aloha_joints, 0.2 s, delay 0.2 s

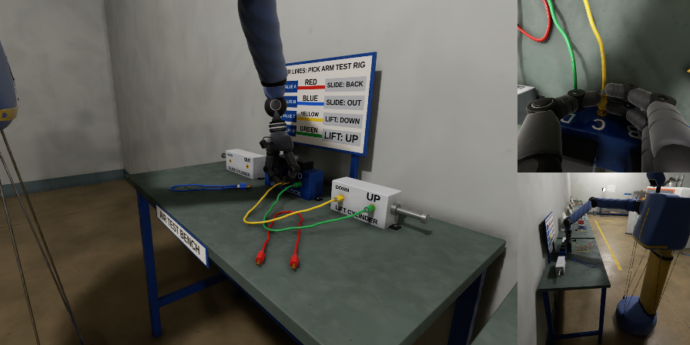R joints 92 32 -118 80 -71 -1 48, 863 -320 49, 0 -17 -98, -1 98 -17, 5, tips 0 -15 159, 15 11 161, -15 13 162. Torso joints 852. Base. Camera 201 -1026 336, 60 76 -25, 79 -62 0
[1.599, 0.556, -2.063, 1.389, -1.233, -0.017, 0.838, 0.03, 0.000, -0.015, 0.159, 0.015, 0.011, 0.161, -0.015, 0.013, 0.162, 0.852, 0.000, 0.000, 0.000]

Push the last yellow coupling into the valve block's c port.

[1.593, 0.540, -2.063, 1.346, -1.229, -0.003, 0.805, 0.00, 0.000, 0.004, 0.146, 0.015, -0.006, 0.151, -0.015, -0.004, 0.151, 0.852, 0.000, 0.000, 0.000]
